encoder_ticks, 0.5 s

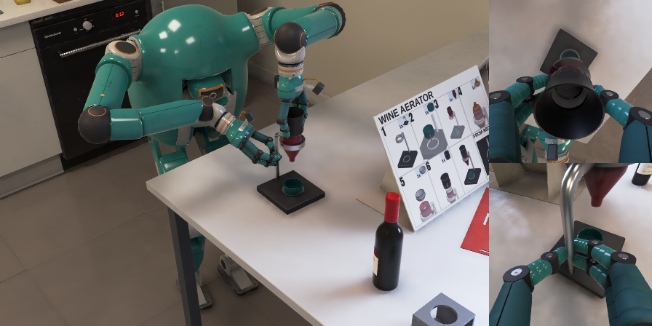R joints 100 55 -80 131 -161 59 -10, 506 41 89, 66 57 -50, 66 -76 0, 3, tips 0 -11 145, 12 10 146, -12 9 146. L joints 131 42 -78 67 -74 100 2, 581 55 218, 0 0 -100, 59 -80 0, 50, tips 0 33 145, 12 -34 147, -12 -33 146. Torso joints 382. Base. Camera 1763 -589 979, -77 33 -54, 43 90 -6
3187,2673,1133,3541,215,2721,1933,3,0,-11,145,12,10,146,-12,9,146,3539,2530,1163,2814,1202,3184,2066,50,0,33,145,12,-34,147,-12,-33,146,382,0,0,2048

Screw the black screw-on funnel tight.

3186,2673,1133,3541,213,2721,1933,0,0,1,139,12,0,141,-12,1,143,3529,2529,1182,2819,1186,3193,1837,35,0,25,143,12,-26,146,-12,-27,145,382,0,0,2048
